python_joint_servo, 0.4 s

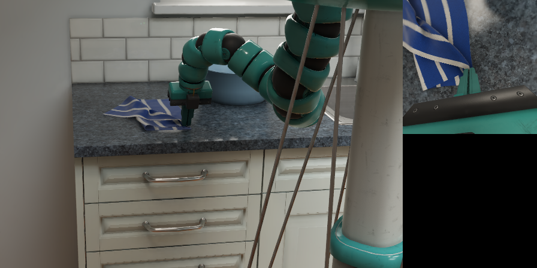R joints 9 8 31 27 52 -35 45, 604 -444 18, 28 -26 -92, -67 -74 0, 2. Torso joints 755. Camera -407 998 591, 52 -79 -33, -83 -56 3
arm.servo_j([0.153, 0.137, 0.535, 0.473, 0.899, -0.618, 0.782])
arm.gripper.move(0.002)
torso.move(0.755)

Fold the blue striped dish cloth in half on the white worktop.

arm.servo_j([0.273, 0.114, 0.517, 0.536, 0.944, -0.642, 0.888])
arm.gripper.move(0.000)
torso.move(0.757)
